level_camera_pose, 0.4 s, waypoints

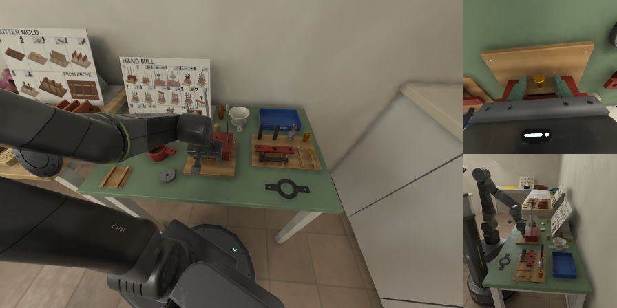R -86 483 374, 2 95 31, -100 0 7, 56. Base. Head -61 50. Camera 525, 0 77 64, 100 0 0
R478621344502595531400500507056 B500500500 E500500

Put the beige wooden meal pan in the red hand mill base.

R478614338503595531400500508056 E501500
